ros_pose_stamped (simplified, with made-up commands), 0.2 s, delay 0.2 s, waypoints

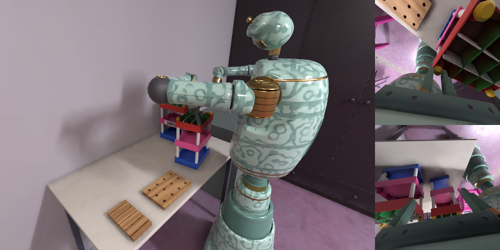R 398 -371 303, -1 50 -87, -100 -2 0, 110. L 325 22 300, -28 -8 -96, 28 -96 -1, 19. Base. Camera 4 827 679, 39 -82 -42, -89 -45 4
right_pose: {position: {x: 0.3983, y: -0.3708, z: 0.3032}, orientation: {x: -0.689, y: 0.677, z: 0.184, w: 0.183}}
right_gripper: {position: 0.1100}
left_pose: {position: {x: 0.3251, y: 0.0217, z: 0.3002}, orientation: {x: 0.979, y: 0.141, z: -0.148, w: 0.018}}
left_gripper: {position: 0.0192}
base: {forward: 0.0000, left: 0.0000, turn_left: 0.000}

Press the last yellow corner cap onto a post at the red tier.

right_pose: {position: {x: 0.3981, y: -0.3701, z: 0.3032}, orientation: {x: -0.689, y: 0.676, z: 0.185, w: 0.183}}
left_pose: {position: {x: 0.3241, y: 0.0215, z: 0.2934}, orientation: {x: 0.979, y: 0.140, z: -0.148, w: 0.022}}
left_gripper: {position: 0.0004}
base: {forward: 0.0002, left: 0.0001, turn_left: 0.000}
